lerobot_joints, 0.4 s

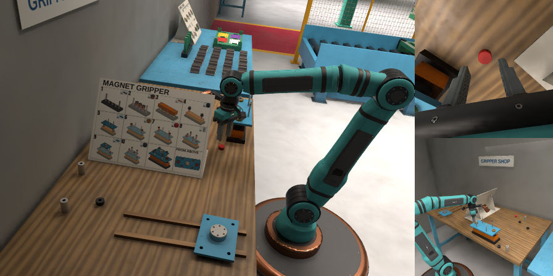R joints 11 -20 122 0 77 34, 439 -75 66, 0 0 -100, 71 70 0, 44. Base. Camera 623 1075 745, -9 -85 -52, -99 4 11
{"j1.pos": 11.1, "j2.pos": -20.0, "j3.pos": 122.5, "j4.pos": -0.2, "j5.pos": 77.4, "j6.pos": 34.5, "grip.pos": 40, "forward.pos": 0.0, "left.pos": 0.0, "turn_left.pos": 0.0}

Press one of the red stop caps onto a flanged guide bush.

{"j1.pos": 11.3, "j2.pos": -18.8, "j3.pos": 126.5, "j4.pos": -0.2, "j5.pos": 72.3, "j6.pos": 34.3, "grip.pos": 40, "forward.pos": 0.0, "left.pos": 0.2, "turn_left.pos": 0.0}
